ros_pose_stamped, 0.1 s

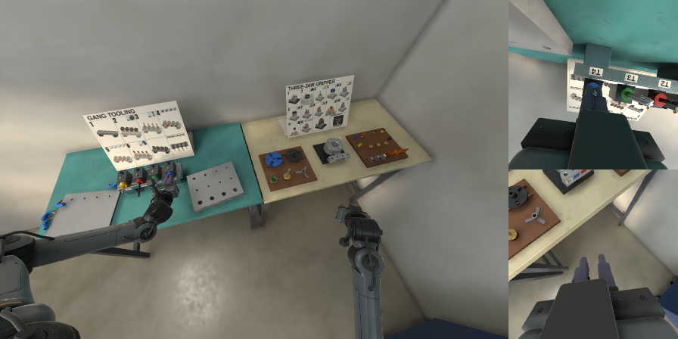R 530 -295 984, 60 -11 -79, -4 -99 11, 20. L 480 501 956, 80 44 -41, -48 88 0, 5. Base. Head 15 60. Camera 224 17 1675, 49 13 -86, 26 -97 0
right_pose: {position: {x: 0.5297, y: -0.2954, z: 0.9836}, orientation: {x: 0.946, y: -0.001, z: 0.320, w: 0.059}}
right_gripper: {position: 0.0203}
left_pose: {position: {x: 0.4795, y: 0.5005, z: 0.9556}, orientation: {x: -0.209, y: 0.814, z: 0.136, w: 0.525}}
left_gripper: {position: 0.0046}
base: {forward: 0.0000, left: 0.0000, turn_left: 0.000}
head: {pan: 0.260, tilt: 1.039}

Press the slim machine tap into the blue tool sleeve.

right_pose: {position: {x: 0.5314, y: -0.2941, z: 0.9838}, orientation: {x: 0.945, y: -0.001, z: 0.320, w: 0.058}}
left_pose: {position: {x: 0.4820, y: 0.5062, z: 0.9594}, orientation: {x: -0.208, y: 0.810, z: 0.139, w: 0.531}}
left_gripper: {position: 0.0000}
base: {forward: 0.0000, left: 0.0001, turn_left: 0.000}
